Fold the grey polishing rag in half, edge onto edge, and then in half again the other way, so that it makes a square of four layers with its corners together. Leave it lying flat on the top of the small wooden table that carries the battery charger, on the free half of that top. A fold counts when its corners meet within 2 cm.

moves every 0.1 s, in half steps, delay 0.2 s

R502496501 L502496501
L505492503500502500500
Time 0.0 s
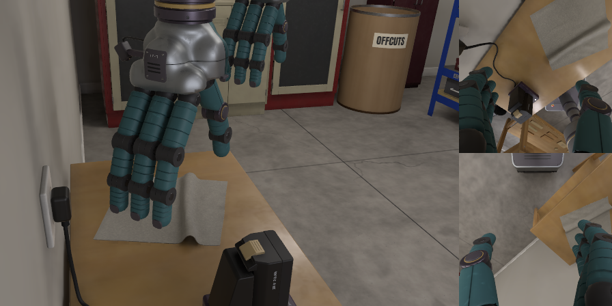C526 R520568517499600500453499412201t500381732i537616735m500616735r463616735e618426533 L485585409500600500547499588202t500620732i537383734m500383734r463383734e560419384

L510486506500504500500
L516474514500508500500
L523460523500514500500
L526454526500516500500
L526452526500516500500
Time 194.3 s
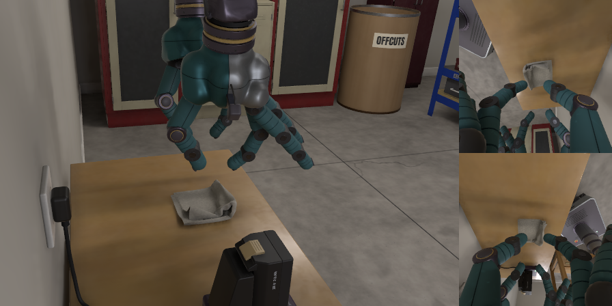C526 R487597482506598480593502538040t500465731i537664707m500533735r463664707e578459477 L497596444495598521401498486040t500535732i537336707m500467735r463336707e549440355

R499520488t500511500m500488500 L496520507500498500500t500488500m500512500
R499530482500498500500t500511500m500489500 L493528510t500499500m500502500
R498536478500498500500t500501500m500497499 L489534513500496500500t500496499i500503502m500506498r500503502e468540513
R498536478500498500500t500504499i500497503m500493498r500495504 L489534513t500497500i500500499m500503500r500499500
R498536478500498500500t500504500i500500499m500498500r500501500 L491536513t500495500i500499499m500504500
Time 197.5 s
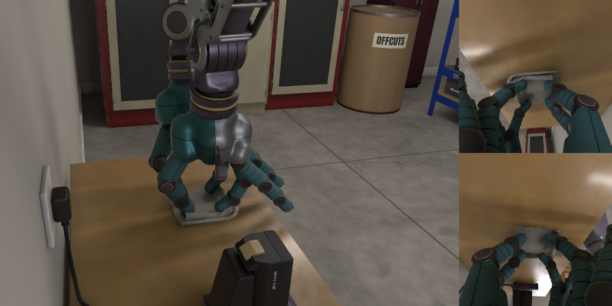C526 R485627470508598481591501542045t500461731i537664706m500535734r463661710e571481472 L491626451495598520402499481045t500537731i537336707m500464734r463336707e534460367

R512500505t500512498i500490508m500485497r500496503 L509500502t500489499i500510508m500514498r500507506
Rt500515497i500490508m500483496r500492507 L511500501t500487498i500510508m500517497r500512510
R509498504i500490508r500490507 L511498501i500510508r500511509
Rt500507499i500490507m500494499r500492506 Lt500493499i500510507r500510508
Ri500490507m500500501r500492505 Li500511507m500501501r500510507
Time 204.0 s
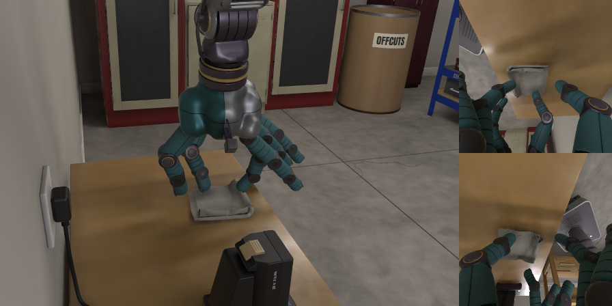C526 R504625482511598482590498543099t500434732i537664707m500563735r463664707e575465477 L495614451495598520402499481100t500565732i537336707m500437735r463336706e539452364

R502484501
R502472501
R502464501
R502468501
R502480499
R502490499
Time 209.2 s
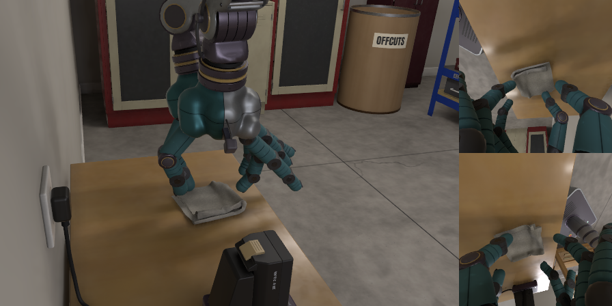C526 R497621478523596485594481527103t500427731i537661710m500559734r463661710e572479471 L495614451495598520402499481100t500565732i537336707m500437735r463336706e539452364

R514470506495500518500
R511480503497500513500
R507488502
R504492501500500500500
hold
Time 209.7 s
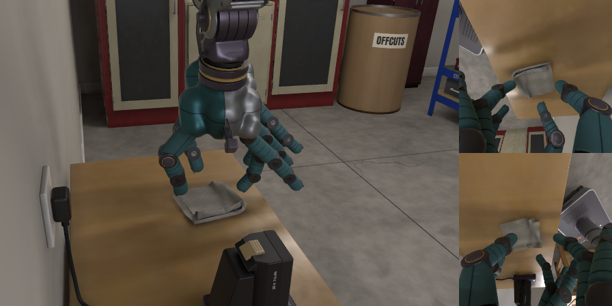C526 R500613479507598481596498527091t500439732i537661710m500558735r463661710e579458472 L495614451495598520402499481100t500565732i537336707m500437735r463336706e539452363

hold
R505490505t500497500m500503500 L506488498t500503500m500497500
R508480508t500492500m500508500 L507478494t500509500m500492500
R513462515t500486500m500514500 L510460491t500510500m500491500
R516448520 L511446487
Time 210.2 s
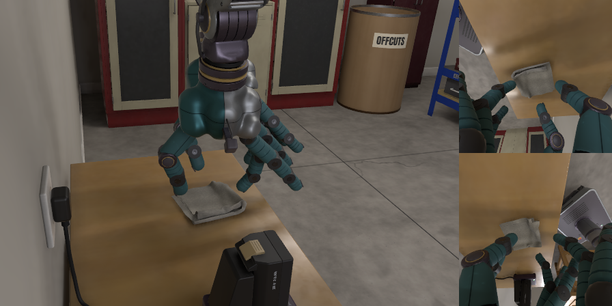C526 R500612479507598481596498527091t500439732i537661710m500559734r463661710e579457472 L495614451495598520402499481101t500566732i537336707m500437735r463336706e539451363

R518436528 L514434484
R523430531 L516428483
R521426531 L515426481
R521428530 L518426483
R520434528 L516432483m500499500
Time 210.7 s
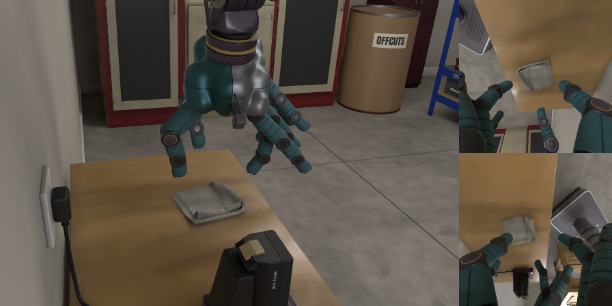C526 R504599485506598481596499527118t500426732i537661710m500572735r463661710e584446475 L497600447494598520402498481119t500575732i537336707m500428735r463336706e547441358

R517444524 L512442484
R513460515 L508458492
R509474510 L507472494
hold
R503494503
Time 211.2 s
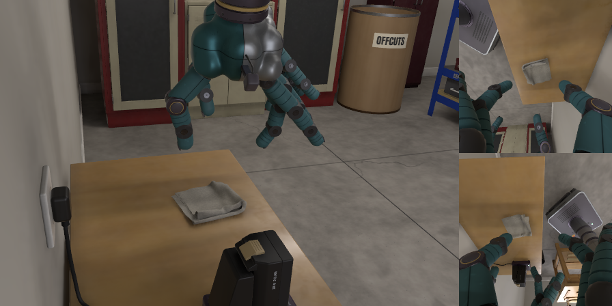C526 R508584491506598481596499527118t500425732i537661710m500572734r463661710e591436478 L501584443494598520402498481119t500575732i537336707m500427735r463336706e557431353

hold
R502496501
hold
hold
hold
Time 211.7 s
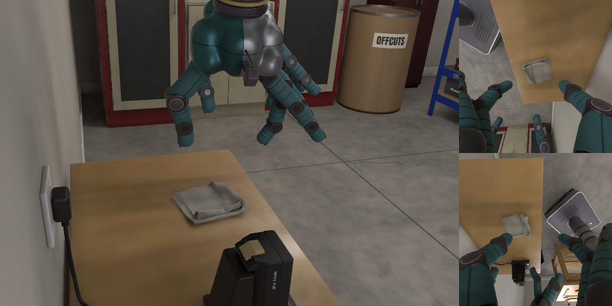C526 R508583491507598481596498527118t500425732i537661710m500572734r463661710e591436478 L501583442495598520402499481119t500575732i537336707m500427735r463336706e557430353

hold
hold
hold
hold
hold
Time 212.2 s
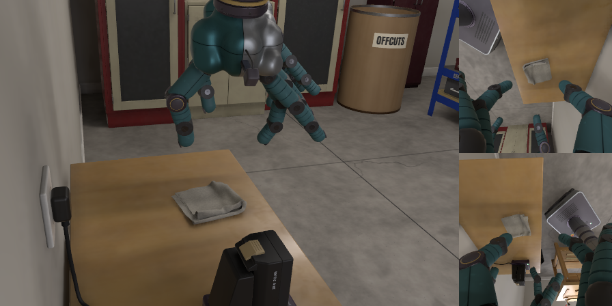C526 R508583491507598481596498527118t500425732i537661710m500572734r463661710e591436478 L501583442495598520402499481119t500575732i537336707m500427735r463336706e557430353

hold
